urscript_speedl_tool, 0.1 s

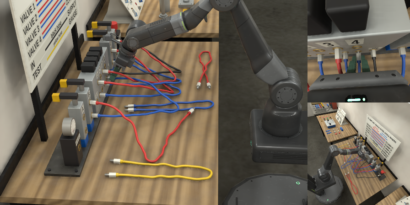R -210 945 1662, -49 87 6, 12 0 99, 15. Base. Camera 1025, -3 54 84, 100 5 0

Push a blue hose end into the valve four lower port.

speedl(in_tool([0.035, -0.010, 0.027, 0.00, 0.00, 0.00]), a=5)
rq_move(255)
set_base([0.000, 0.000, 0.00])
